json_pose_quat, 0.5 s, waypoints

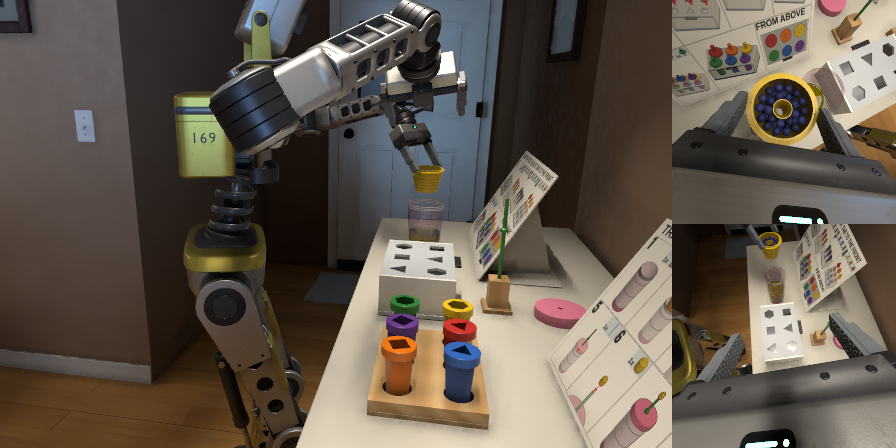R 327 -240 1211, 37 69 -63, 93 -34 17, 110. L 488 185 1042, 34 -51 -79, -84 -55 0, 89. Base. Camera 4 -1140 1274, 17 95 -27, 98 -17 1
{"right": {"position": [0.327, -0.240, 1.211], "rotation": [0.180, -0.717, -0.547, -0.393], "gripper": 0.110}, "left": {"position": [0.488, 0.185, 1.042], "rotation": [0.151, 0.833, -0.451, 0.284], "gripper": 0.089}, "base": [0.000, 0.000, 0.000]}

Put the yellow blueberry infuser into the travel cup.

{"left": {"position": [0.475, 0.167, 1.050], "rotation": [0.158, 0.821, -0.472, 0.280], "gripper": 0.085}}
